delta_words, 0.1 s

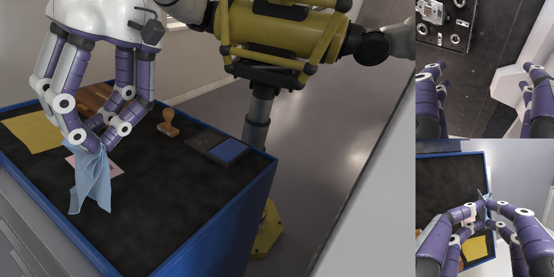R -163 251 382, -20 96 -20, -69 -28 -67, 0, tips 29 -13 232, 29 13 231, -29 12 231, -29 -13 231. L 902 283 401, 0 100 0, -91 0 41, 202, tips 29 117 235, 29 -117 234, -29 -117 234, -29 117 234. Camera 417, 6 54 84, 99 -10 0

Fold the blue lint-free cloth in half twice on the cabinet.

R left 2 up 6 near 4 tipnear 1 tipleft 1t500518491i500473487m500473487r500526488 L tipaway 0
